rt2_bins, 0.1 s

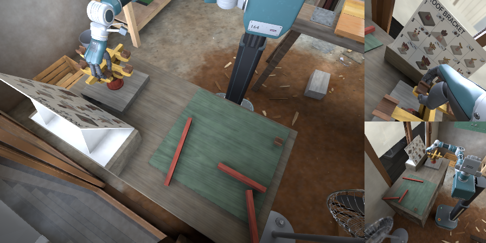R 523 -586 1073, 1 0 -100, 100 -9 1, 30, tips 15 24 124, 24 68 126, 6 68 125, -10 43 56, -22 42 51. Base. Camera 945 -80 1707, -44 -17 -88, -35 94 0

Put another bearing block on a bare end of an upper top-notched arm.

0 128 128 126 128 128 128 215 128 128 128 128 128 128 128 128 128 128 128 128 128 128 128 128 128 128
